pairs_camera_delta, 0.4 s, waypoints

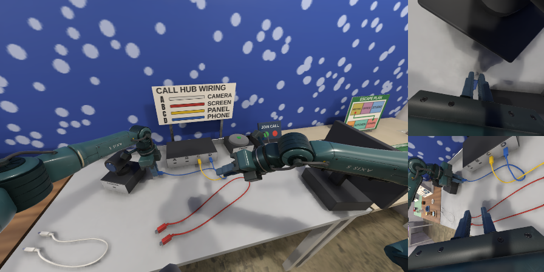R 62 116 433, -67 41 62, 74 29 61, 24. L -223 166 625, 8 84 54, -9 -53 84, 11. Base. Camera 506, 0 -85 -53

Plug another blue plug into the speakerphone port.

R: position x=-10 y=+5 z=-8 | L: position x=+28 y=-28 z=-53 rotation rx=+7.6 ry=+10.1 rz=+1.1 grip=-11
